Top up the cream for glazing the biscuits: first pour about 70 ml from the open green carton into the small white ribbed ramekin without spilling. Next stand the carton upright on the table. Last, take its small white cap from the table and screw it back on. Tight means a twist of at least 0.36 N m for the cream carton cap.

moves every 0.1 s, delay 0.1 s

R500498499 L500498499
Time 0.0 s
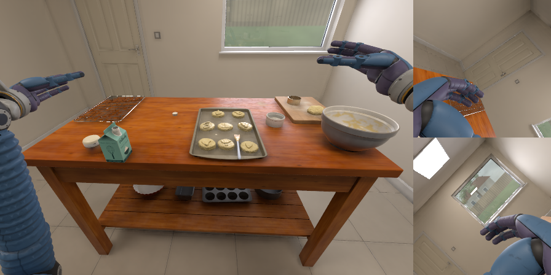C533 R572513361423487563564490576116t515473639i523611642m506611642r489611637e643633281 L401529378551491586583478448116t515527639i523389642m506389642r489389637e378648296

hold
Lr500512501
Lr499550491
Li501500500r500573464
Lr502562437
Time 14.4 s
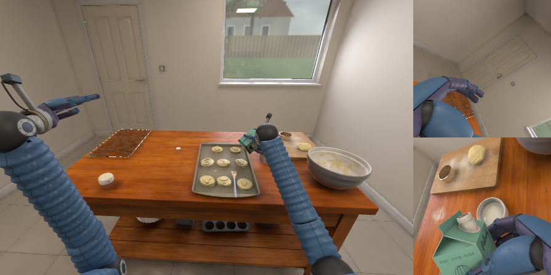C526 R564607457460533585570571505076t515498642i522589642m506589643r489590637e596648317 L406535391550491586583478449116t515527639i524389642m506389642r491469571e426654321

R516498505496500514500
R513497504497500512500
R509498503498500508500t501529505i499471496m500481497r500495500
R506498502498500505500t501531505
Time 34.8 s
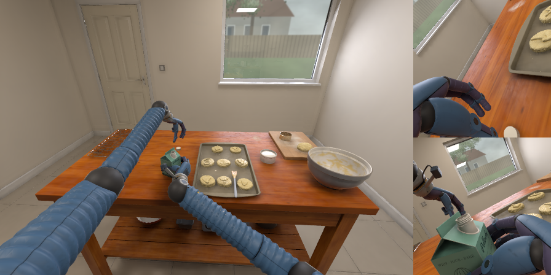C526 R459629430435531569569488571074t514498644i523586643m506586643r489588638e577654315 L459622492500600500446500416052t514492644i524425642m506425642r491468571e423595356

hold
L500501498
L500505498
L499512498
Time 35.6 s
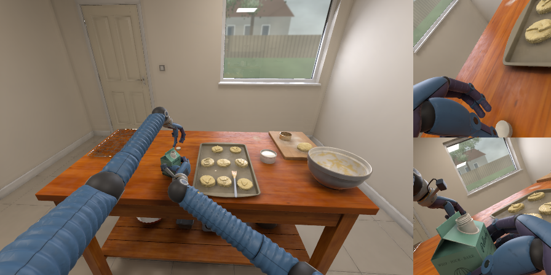C526 R459629430435531569569488571074t514498644i523586643m506586643r489588638e577654315 L458631492500600500446500416047t515490644i524428642m506428642r491468571e422599355

L501514498t500499500i500501500m500501500
L501510498t500493501i499503499m500503499r500500498
L500506498t500499500i500501500m500501500r500500499
L500502499t500497500
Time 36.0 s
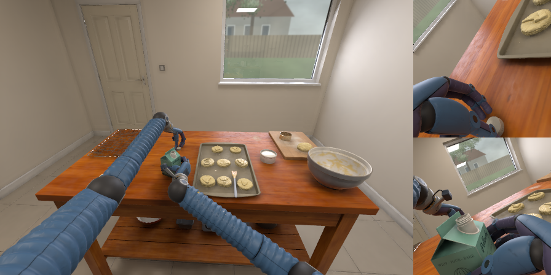C526 R459629430435531569569488571074t514498644i523586643m506586643r489588638e577654315 L458638491500600500446500416038t515485645i523432642m506432641r491468570e423602354

L501499499t501492500i500504499m500504499r500500498
Lt501500500i500500501m500500501r500500501
L501498498t500499500i500501501m500501501
Lt500499500i500503501m500503501
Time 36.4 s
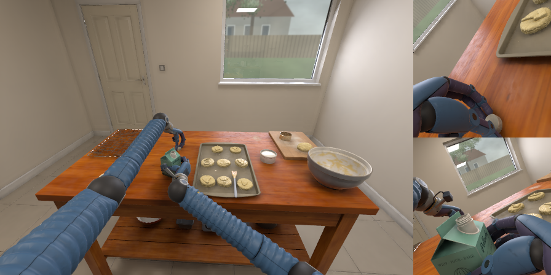C526 R459629430435531569569488571074t514498644i523586643m506586643r489588638e577654315 L458638492500600500446500416033t515482645i524434642m506434642r491469569e423602354

Lt500495500i500506500m500505500
Li500506500m500506500
Lt500499500i500501499m500501499
Lt500488500i499506497m500505497r500500498
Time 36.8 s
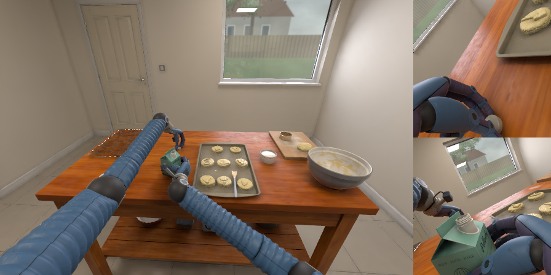C526 R459629430435531569569488571074t514498644i523586643m506586643r489588638e577654315 L458639492500600500446500416027t515480644i524437643m506439643r491468571e423602354

L501497498t501476499i498511495m500509495r500500496
L501494498t501472499i498513496m499510496
L501490498t502477499r500500496
L501482497t502486501i498510498m500508498r500499496
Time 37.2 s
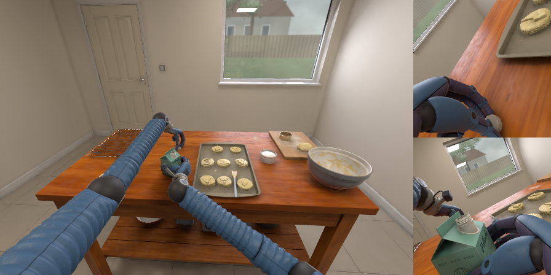C526 R459629430435531569569488571074t514498644i523586643m506586643r489588638e577654315 L458638491500600500446500416023t514477644i524438642m506439641r491468567e423602354

L501476496t503489500i498509497m500507498
L501473493t503490500i499508497m500506498r500499497
L501475491t502489500m500504498r500499497
L501481493i499507498m500503499r500499497
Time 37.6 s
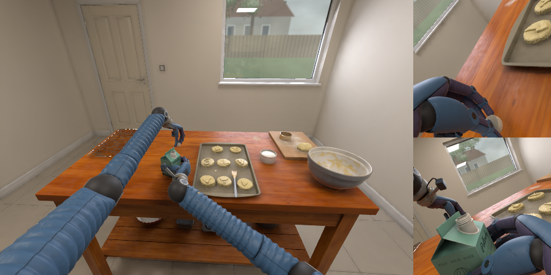C526 R459629430435531569569488571074t514498644i523586643m506586643r489588638e577654315 L458629490500600500446500416024t515479644i524439642m506441642r491467563e421601354

L502487495t501489500r500499497
L502493497i499506498r500499497
L501496498
Lt500490500r499498499
